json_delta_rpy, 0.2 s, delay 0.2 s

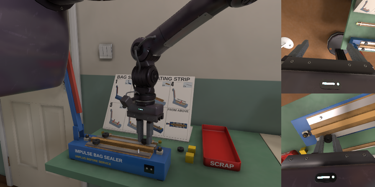R 390 -176 86, 0 0 -100, 24 97 0, 22. L 494 289 347, 0 0 -100, 0 -100 0, 110. Base. Camera -130 -349 341, 92 33 -18, 34 -94 0

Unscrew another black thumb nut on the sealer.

{"right": {"position": {"x": 0.5, "y": 0.2, "z": 0.1}, "rotation": {"roll": 0.0, "pitch": 0.1, "yaw": 22.6}, "grip": 0.16}}
